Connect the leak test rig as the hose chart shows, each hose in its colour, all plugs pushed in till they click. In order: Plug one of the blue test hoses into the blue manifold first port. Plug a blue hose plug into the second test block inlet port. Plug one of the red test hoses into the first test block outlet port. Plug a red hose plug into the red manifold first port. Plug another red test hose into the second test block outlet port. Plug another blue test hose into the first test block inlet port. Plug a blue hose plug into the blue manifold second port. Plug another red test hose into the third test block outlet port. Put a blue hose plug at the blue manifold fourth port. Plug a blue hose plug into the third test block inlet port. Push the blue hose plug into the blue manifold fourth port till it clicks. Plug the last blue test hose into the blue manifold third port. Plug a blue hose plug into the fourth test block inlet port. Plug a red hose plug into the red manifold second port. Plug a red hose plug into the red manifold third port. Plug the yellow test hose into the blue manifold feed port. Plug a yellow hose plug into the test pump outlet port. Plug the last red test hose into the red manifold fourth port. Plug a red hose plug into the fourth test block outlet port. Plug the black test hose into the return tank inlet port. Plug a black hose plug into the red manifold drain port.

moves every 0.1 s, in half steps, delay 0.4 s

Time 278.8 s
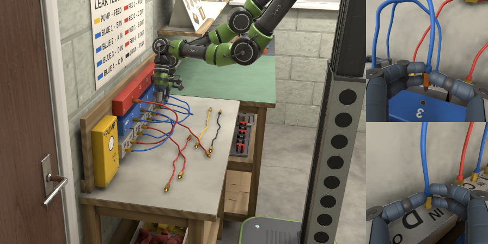C523 R475677695478581446492443418004t500491627i512511631m488512632e561579712 L480657660506597525479526406005t500511626i512490630m488489630e557590625

R500492500t500496500i500502498m500501497 L501500503500502500500
R504488502t500489503i500508500m500507499 L498502504
R513480506t500488503i500509500m500508499 L491502505
R536472513t500490503 L484502506
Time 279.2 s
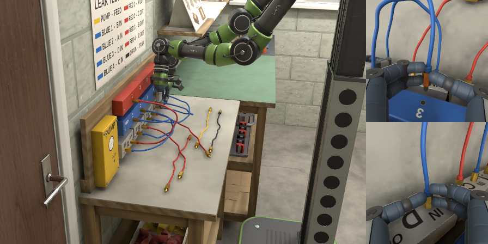C523 R475677695478581446492443418004t500491627i512511631m488512632e562580712 L479658660506597525479526406005t500511626i512490630m488489630e557590625

R554462521t500496501m500506501 L478498506
R578454527502500501500i500501500m500502500 L481498505
R597448533504500502500 L483498504
R612448544507500503500m500499500 L488498502
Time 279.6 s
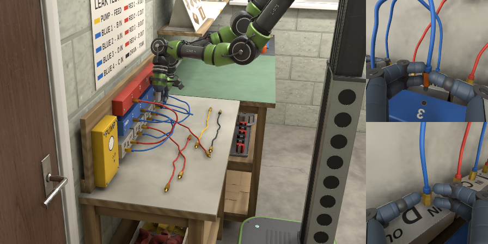C523 R476675696477581446492443418020t500481629i512518630m488518630e565583712 L478659661506597525479526406005t500511626i512490630m488489630e556590626

R618448554508500501500
R620444561508498501500
R620440565508498501500
R616438568508500501500 L503500499
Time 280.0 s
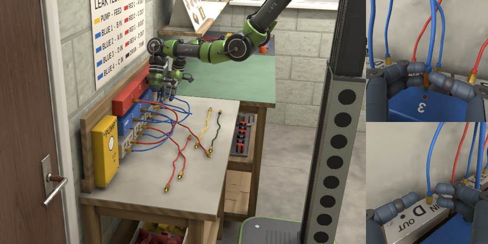C523 R489668701476582447492444417025t500478630i512520631m488521630e583594713 L475659662506597525479526406005t500511626i512490630m488489630e553587627

R612440568508500501500
R609440571508500501500
R608438573510500502500
R606436577510500502500
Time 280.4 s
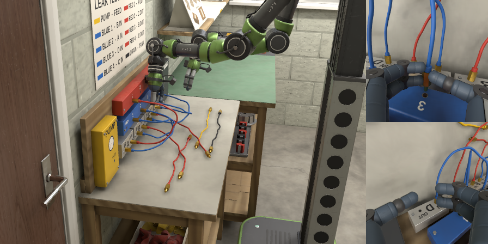C523 R509658712475584452493449415025t500478630i512520631m488520630e605601714 L474659662506597525479526406005t500511626i512490630m488489630e552586628

R604434578510500502500
R600432585508498501500
R599428589508500501500
R601426590510500502500
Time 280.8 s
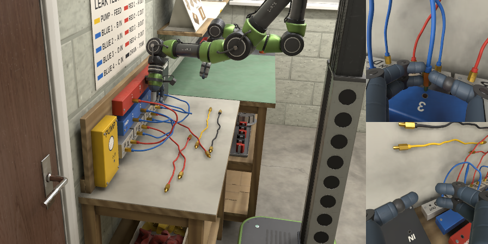C523 R527647725473586456493453412025t500478630i512520631m488520630e622603713 L474659662506597525479526406005t500511626i512490630m488489630e552586628

R606428588510500502500
R604430587510498502500
R602434586510498502500
R592442579510500502500
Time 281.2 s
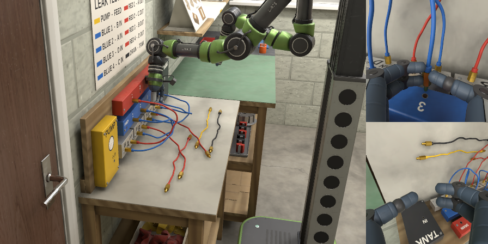C523 R544636740472587460494457410025t500478630i512520631m488520630e632602709 L474659662506597525479526406005t500511626i512490630m488489630e551586628

R583452569508500501500
R562464553506500501500
R543476536
R524486519
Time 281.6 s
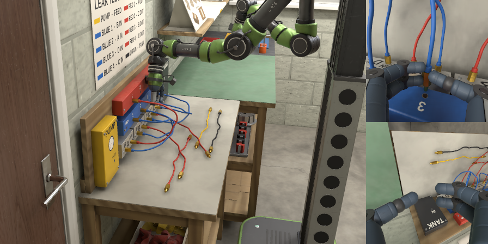C523 R561624755470589465496462408025t500478630i512520631m488520630e634602703 L474659662506597525479526406005t500511626i512490630m488489630e551586628

hold
hold
R503498499
hold
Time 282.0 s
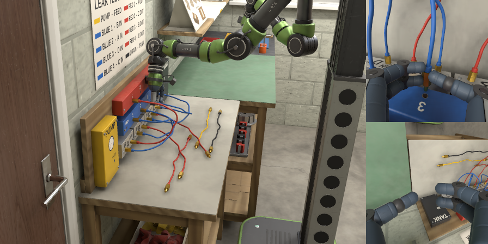C523 R571618764469589468496465407025t500478630i512520631m488520630e630602702 L474659662506597525479526406005t500511626i512490630m488489630e551586628

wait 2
L497494501
L493492501501500498500
L488492502
L487496501502500501500
L486498503502498510500
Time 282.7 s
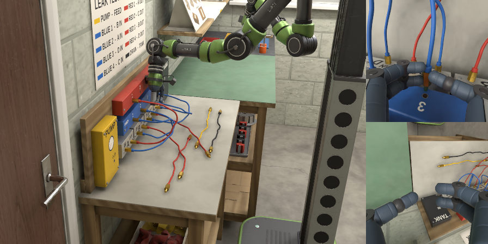C523 R571617765470590468496465406025t500478630i512520631m488520630e630602703 L474659662506597525479526406005t500511626i512490630m488489630e551586628

L486500503504494517500
hold
L496498500502498510500
hold
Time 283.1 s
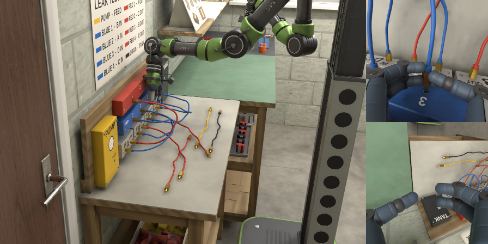C523 R571617765470590468496465406025t500478630i512520631m488520630e630602703 L472658663506596526479526406005t500511626i512490630m488489630e549585628

hold
hold
hold
L497494501503496508500
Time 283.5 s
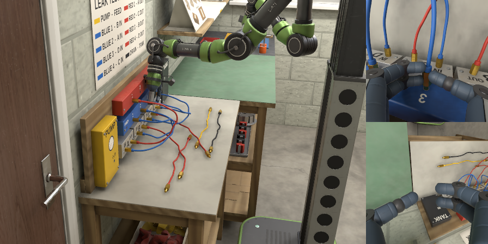C523 R572617765470590468496465406025t500478630i512520631m488520630e630602703 L471658663499596527479526406005t500511626i512490630m488489630e552586628

L498490499505494518500
L498490499505494524500
L499488497505494524500
L496488498505496519500
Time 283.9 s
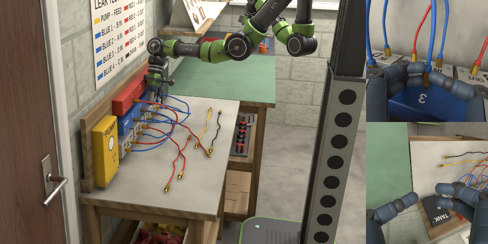C523 R571617765470590468496465406025t500478630i512520631m488520630e630602703 L470658663498596527479526406005t500511626i512490630m488489630e552587628

L492488499503496512500
L488494503
L484496506501500503500
L482498507t500489493i500507496m500509495
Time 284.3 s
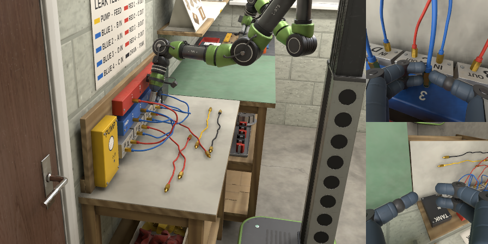C523 R571617765470590468496465406025t500478630i512520631m488520630e630602703 L470658663486595529479526406005t500511627i512490630m488489630e558591625

L481498505
L483496504
hold
hold
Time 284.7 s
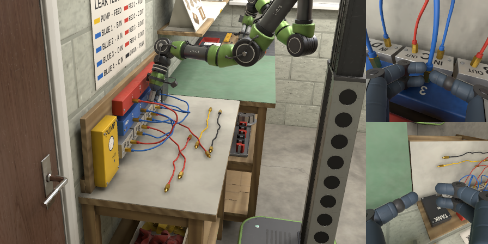C523 R572617765470590468496465406025t500478630i512520631m488520630e630602703 L469657663482594530479526406005t500512627i512491629m488490629e559591625

L497498501
L504498502t500491495i500506498m500506497
L504498500t500497498i500502499m500502499
Lt500501500i500499500m500499500
Lt500502500i500498500m500498500
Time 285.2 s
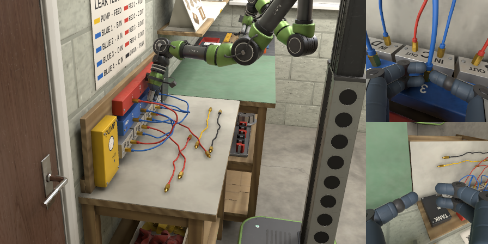C523 R572617765469590468496465406025t500478630i512520631m488520630e630602703 L467657663482594530479526406005t500512627i512490629m488490629e558590625

Lt500504500i500496500m500496500
Lt500505500i500495500m500495500
Lt500507502i500491501m500493501
Lm500494501
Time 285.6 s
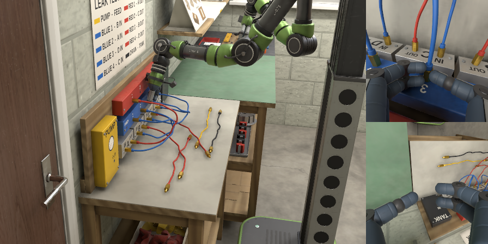C523 R571617765470590468496465406025t500478630i512520631m488520630e630602703 L468657663482594530479526406005t500512627i512490630m488490629e559591625

hold
hold
L505498498
L508492497
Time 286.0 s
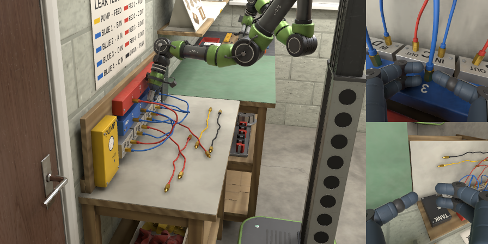C523 R571617765470590468496465406025t500478630i512520631m488520630e630602703 L468657664482594530479526406015t500517627i512485630m488485630e559591625

L514484493
L528474480500498500500
L544470465500496500500
L561482446500490500500
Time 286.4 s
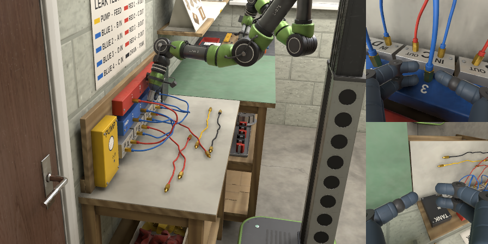C523 R571617765470590468496465406025t500478630i512520631m488520630e630602703 L468657663482594530479526406023t500520629i512480630m488481630e559591625

L571496433499482497500
L577516418500470496500
L580528411498460495500
L580536413499450493500
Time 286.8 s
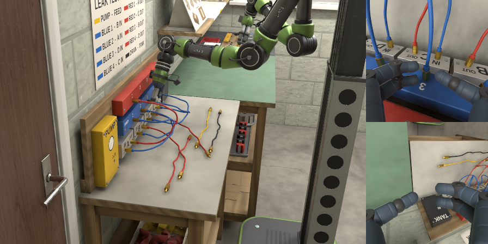C523 R571618765470590468496465406025t500478630i512520631m488520630e630602703 L473653660481594530480526405023t500520629i512480630m488481630e563594623

L575536417499444493500
L570536426500438491500
L564534432500436491500
L559532439500436489500
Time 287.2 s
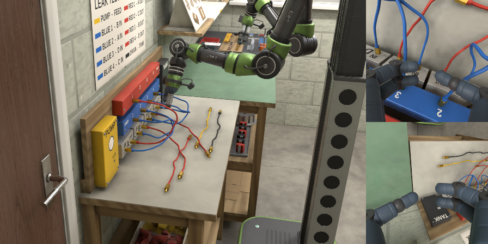C523 R571617765470590468496465406025t500478630i512520631m488520630e630602703 L486655646478594526498526403023t500520629i512480630m488481630e576599615

L557530444502436490500
L553526449502436490500
L550524450504436491500
L546522450505436493500
